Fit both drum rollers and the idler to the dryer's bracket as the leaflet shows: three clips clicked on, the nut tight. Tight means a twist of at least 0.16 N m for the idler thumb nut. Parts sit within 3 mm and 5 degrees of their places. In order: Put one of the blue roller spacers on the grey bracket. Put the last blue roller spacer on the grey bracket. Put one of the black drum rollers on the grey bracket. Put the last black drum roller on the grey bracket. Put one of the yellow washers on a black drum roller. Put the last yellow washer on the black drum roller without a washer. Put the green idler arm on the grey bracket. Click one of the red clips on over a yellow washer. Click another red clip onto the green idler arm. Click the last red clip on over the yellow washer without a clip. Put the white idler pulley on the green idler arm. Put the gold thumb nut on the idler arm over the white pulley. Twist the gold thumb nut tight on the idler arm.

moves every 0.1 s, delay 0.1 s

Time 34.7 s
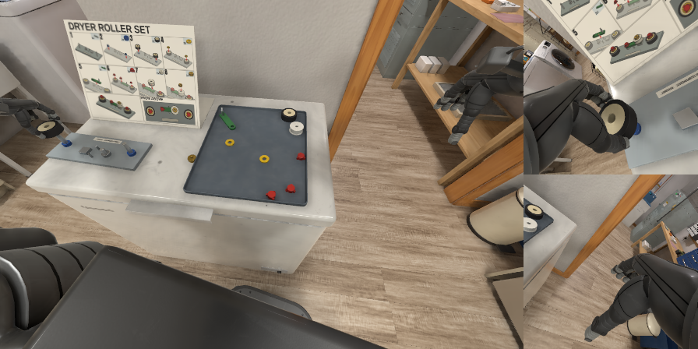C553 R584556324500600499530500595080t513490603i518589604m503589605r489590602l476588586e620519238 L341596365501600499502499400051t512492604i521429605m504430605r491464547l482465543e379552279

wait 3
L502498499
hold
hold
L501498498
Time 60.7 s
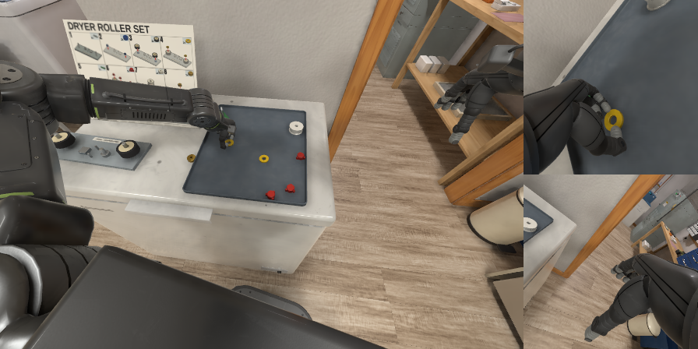C553 R584556323500600499530500595080t513490603i518589604m503589605r489590602l476588586e620519238 L473616369497599490467490406015t514481590i514444591m505464561r491466555l482467549e406542315

Lt500498500r500499498
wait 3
L500499499
hold
L500497499
L500496499
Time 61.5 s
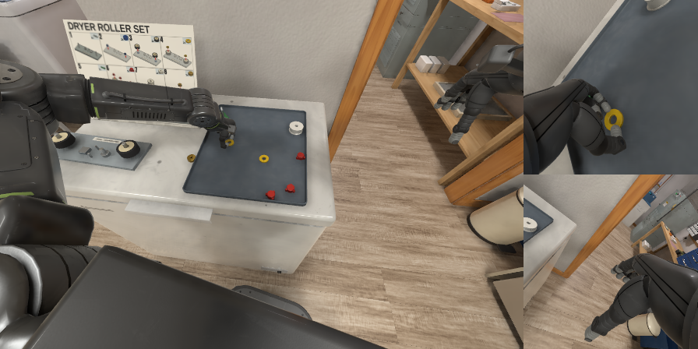C553 R584556324500600499530500595080t513490603i518589604m503589605r489590602l476588586e620519238 L473615369497599490467490406014t514480591i514444592m505464559r491466553l482466548e406542315

L500494499
L499491499
L493487499
L485484499500499500500
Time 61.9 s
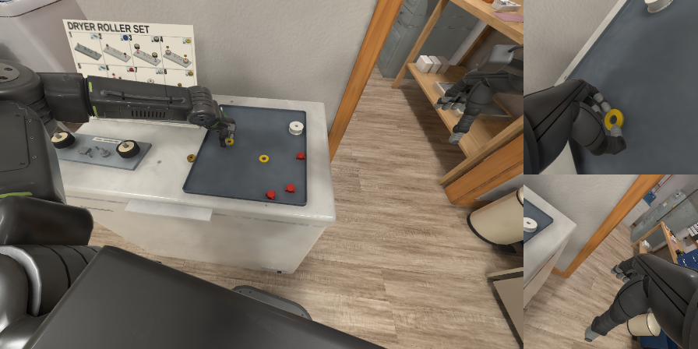C553 R584556323500600499530500595080t513490603i518589604m503589605r489590602l476588586e620519238 L473614369497599491467490406014t514480591i514444592m505464559r491466553l482466548e405541314

L472481498500497500500
L460479498500496500500
L446478497500495500500
L437478497500495500500
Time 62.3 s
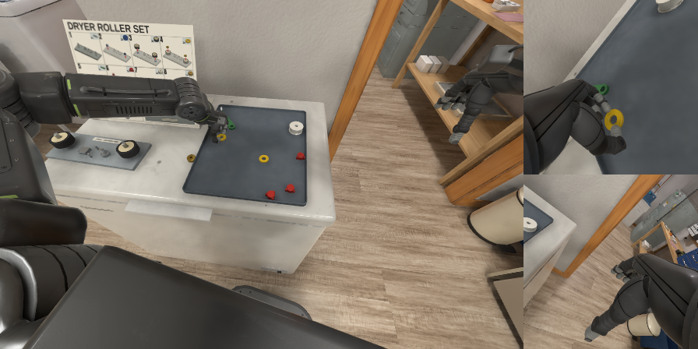C553 R584556323500600499530500595080t513490603i518589604m503589605r489590602l476588586e620519238 L465608369497600491469490405014t514480591i514444592m505464559r491466553l482466548e399541309

L431479496500495500500
L429480496500494500500
L428481496500494500500
L427483496500494501500
